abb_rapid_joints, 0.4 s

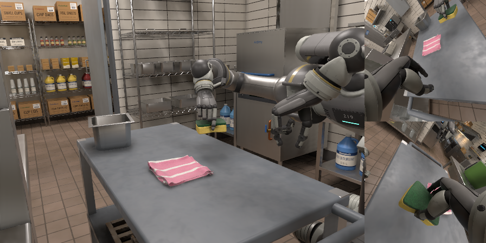R joints 123 94 -64 123 122 -74 -36, 548 -312 958, 0 0 -100, 41 91 0, 28, tips 13 11 104, 13 66 105, 5 37 55, -8 34 49, -18 33 45. L joints 146 51 -79 120 101 -68 13, 620 70 1013, 0 0 -100, -50 87 0, 12, tips 13 -22 104, 13 -57 105, 5 -37 62, -8 -34 55, -18 -32 50. Torso joints 78. Camera 1069 449 1201, -46 -85 -24, -87 48 -4
T_ROB_R: MoveAbsJ [123.1,94.2,-64.3,122.9,121.5,-73.8,-36.0], vmax, fine, tool0;
T_ROB_R: g_MoveTo 27.8;
T_ROB_R: Set_thumb [12.9,11.2,104.4];
T_ROB_R: Set_index [13.0,66.4,105.3];
T_ROB_R: Set_middle [5.1,36.8,54.8];
T_ROB_R: Set_ring [-8.2,34.2,49.1];
T_ROB_R: Set_little [-17.5,32.9,44.7];
T_ROB_L: MoveAbsJ [146.2,50.9,-79.5,120.4,101.4,-67.5,13.4], vmax, fine, tool0;
T_ROB_L: g_MoveTo 12.5;
T_ROB_L: Set_thumb [12.6,-21.8,104.5];
T_ROB_L: Set_index [12.8,-57.1,105.3];
T_ROB_L: Set_middle [5.1,-36.7,62.3];
T_ROB_L: Set_ring [-7.9,-33.5,55.3];
T_ROB_L: Set_little [-17.5,-32.4,49.7];
Set_torso [77.6];

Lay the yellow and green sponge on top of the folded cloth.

T_ROB_R: MoveAbsJ [125.5,75.1,-67.5,111.0,112.5,-73.6,-29.5], vmax, fine, tool0;
T_ROB_R: g_MoveTo 15.5;
T_ROB_R: Set_thumb [12.7,13.6,104.6];
T_ROB_R: Set_index [12.7,64.6,105.5];
T_ROB_R: Set_middle [5.1,36.3,57.7];
T_ROB_R: Set_ring [-8.2,33.9,52.5];
T_ROB_R: Set_little [-17.8,33.6,46.9];
T_ROB_L: MoveAbsJ [146.0,51.0,-79.6,120.4,101.3,-67.4,13.3], vmax, fine, tool0;
T_ROB_L: g_MoveTo 12.7;
T_ROB_L: Set_thumb [12.6,-21.5,104.2];
T_ROB_L: Set_index [12.8,-56.8,105.3];
T_ROB_L: Set_middle [5.1,-36.8,62.9];
T_ROB_L: Set_ring [-8.0,-33.5,55.2];
T_ROB_L: Set_little [-17.3,-32.4,49.7];
Set_torso [78.5];
